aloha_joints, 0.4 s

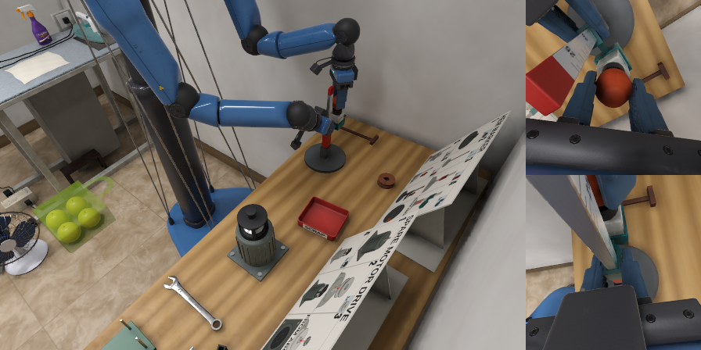R joints -25 10 75 43 -59 -66, 491 123 146, 16 72 -67, 98 -22 0, 21. L joints -4 12 98 2 -110 38, 503 180 215, 0 -3 -100, -55 83 -2, 40. Torso joints 845. Base. Camera 755 -731 855, -37 58 -72, 88 46 -8
[-0.070, 0.217, 1.709, 0.028, -1.925, 0.665, 0.43, -0.442, 0.178, 1.313, 0.745, -1.037, -1.148, 0.22, 0.845, 0.000, 0.000, 0.000]

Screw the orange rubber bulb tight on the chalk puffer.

[-0.070, 0.217, 1.707, 0.028, -1.924, 0.663, 0.58, -0.442, 0.180, 1.307, 0.745, -1.035, -1.147, 0.00, 0.845, 0.000, 0.000, 0.000]
